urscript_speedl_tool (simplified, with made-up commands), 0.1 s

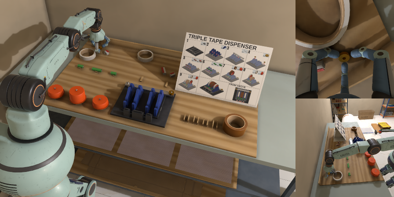R -261 1023 1505, 4 98 18, 6 -18 98, 33, tips 0 -24 132, 22 13 133, -21 12 132. Base. Camera 1035, 2 69 72, 100 -3 0

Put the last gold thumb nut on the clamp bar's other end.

speedl(in_tool([0.000, 0.000, 0.000, 0.00, 0.00, 0.00]), a=5)
rq_move(210)
set_thumb([0.000, -0.002, -0.010])
set_index([0.000, 0.000, 0.000])
set_middle([0.000, 0.000, 0.000])
set_base([0.000, 0.000, 0.00])
